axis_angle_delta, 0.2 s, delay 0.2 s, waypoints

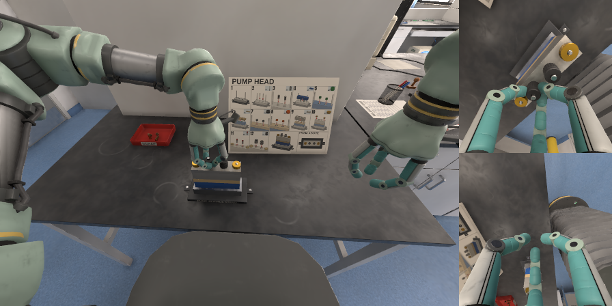R 345 -291 1039, 0 0 -100, -77 64 0, 21, tips 0 -18 147, 16 10 146, -16 9 147. L 425 77 972, 0 1 -100, -36 -93 0, 15, tips 0 13 145, 9 -18 145, -12 6 143. Base. Head 3 45. Camera 105 1 1332, 70 4 -71, 5 -100 0

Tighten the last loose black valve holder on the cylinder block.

right position: 0.0 0.0 0.0; rotation: -0.93 0.35 -0.08 0.2; gripper: 2.0; thumb: 0.0 0.1 -0.1; index: 0.0 0.0 0.0; middle: 0.0 0.0 0.0
left position: 0.4 0.1 0.2; rotation: -0.01 -0.04 -1.00 3.8; gripper: 0.4; thumb: 0.0 0.0 0.0; index: 0.0 0.0 0.0; middle: -0.1 0.0 0.0
base: 0.0 0.0 0.0
